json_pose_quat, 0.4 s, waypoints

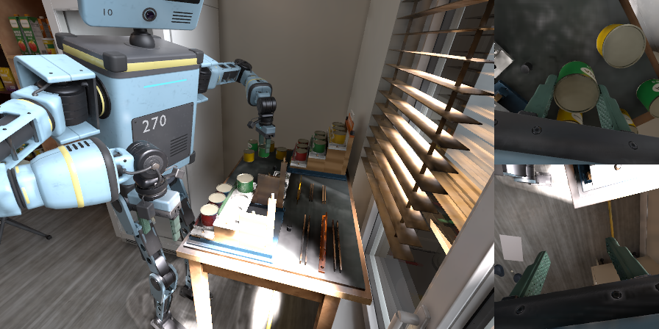R 298 -247 108, 0 1 -100, 97 25 0, 77. L 257 422 85, 0 1 -100, -80 60 1, 53. Base. Camera 720 -542 551, -44 77 -46, 86 51 2
{"right": {"position": [0.298, -0.247, 0.108], "rotation": [0.003, -0.613, -0.790, -0.002], "gripper": 0.077}, "left": {"position": [0.257, 0.422, 0.085], "rotation": [0.000, -0.450, 0.893, 0.003], "gripper": 0.053}, "base": [0.000, 0.000, 0.000]}

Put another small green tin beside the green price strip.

{"left": {"position": [0.306, 0.304, 0.156], "rotation": [-0.008, -0.443, 0.896, 0.000], "gripper": 0.043}}
